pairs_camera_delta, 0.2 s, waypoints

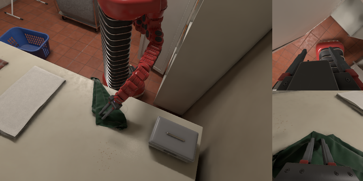R -201 148 855, -68 68 27, -57 -73 38, 23. L 207 -650 1679, -12 52 84, 38 81 -45, 80. Camera 1750, 12 -52 -84

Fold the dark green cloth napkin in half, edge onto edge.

R: position x=+0 y=+1 z=+3 | L: position x=+0 y=+0 z=+0 rotation rx=-0.1 ry=+0.0 rz=+0.0
